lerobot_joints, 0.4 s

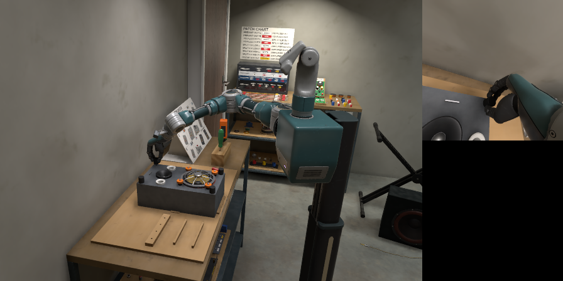R joints 90 65 -100 100 51 -72 82, 585 -361 155, 0 0 -100, 79 -62 0, 16, tips 16 30 124, 24 61 125, 6 61 125, -10 43 56, -22 42 51. Torso joints 760. Base. Camera 469 1100 836, -9 -92 -37, -100 8 2
{"j1.pos": 89.9, "j2.pos": 65.4, "j3.pos": -99.8, "j4.pos": 99.6, "j5.pos": 50.9, "j6.pos": -71.8, "j7.pos": 82.0, "grip.pos": 17, "thumb_x.pos": 15.8, "thumb_y.pos": 30.1, "thumb_z.pos": 124.0, "index_x.pos": 24.1, "index_y.pos": 61.2, "index_z.pos": 124.9, "middle_x.pos": 6.3, "middle_y.pos": 60.7, "middle_z.pos": 125.0, "ring_x.pos": -10.3, "ring_y.pos": 42.8, "ring_z.pos": 55.9, "little_x.pos": -22.1, "little_y.pos": 42.0, "little_z.pos": 50.5, "t1.pos": 760.2, "forward.pos": 0.0, "left.pos": 0.0, "turn_left.pos": 0.0}

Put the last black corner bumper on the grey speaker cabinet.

{"j1.pos": 89.1, "j2.pos": 65.3, "j3.pos": -100.0, "j4.pos": 99.4, "j5.pos": 50.2, "j6.pos": -71.1, "j7.pos": 82.6, "grip.pos": 1, "thumb_x.pos": 17.0, "thumb_y.pos": 45.4, "thumb_z.pos": 119.4, "index_x.pos": 22.6, "index_y.pos": 52.9, "index_z.pos": 122.3, "middle_x.pos": 6.0, "middle_y.pos": 53.5, "middle_z.pos": 122.1, "ring_x.pos": -10.7, "ring_y.pos": 42.3, "ring_z.pos": 55.8, "little_x.pos": -21.4, "little_y.pos": 41.2, "little_z.pos": 50.9, "t1.pos": 760.1, "forward.pos": 0.0, "left.pos": 0.1, "turn_left.pos": 0.0}
